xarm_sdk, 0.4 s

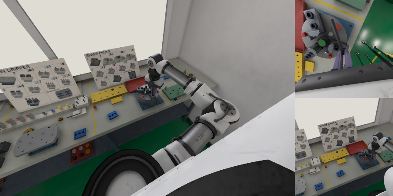R 649 -278 990, 0 0 -100, -85 -53 0, 7. Base. Head -26 49. Camera 240 -34 1467, 60 -29 -75, -44 -90 0
arm.set_servo_cartesian([648.6, -277.5, 990.2, 179.8, 0.3, -58.0])
arm.set_gripper_position(57)
base.move(0.0, 0.0, 0.0)
head.move(-25.8, 48.6)

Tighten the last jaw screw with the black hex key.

arm.set_servo_cartesian([648.5, -277.4, 988.3, 179.8, -0.1, -79.9])
arm.set_gripper_position(2)
